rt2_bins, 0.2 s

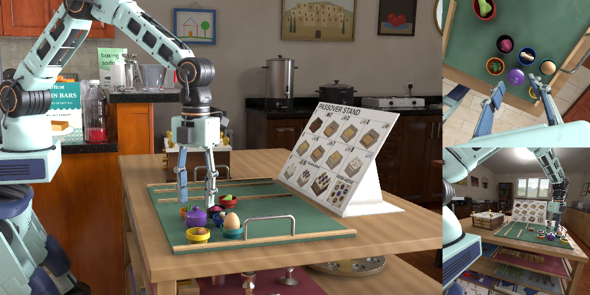R 453 -386 87, 0 0 -100, 71 -71 0, 62. Base. Camera 283 -1374 376, 22 96 -17, 97 -23 1

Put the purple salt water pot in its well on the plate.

0 129 128 107 128 128 128 140 128 128 128
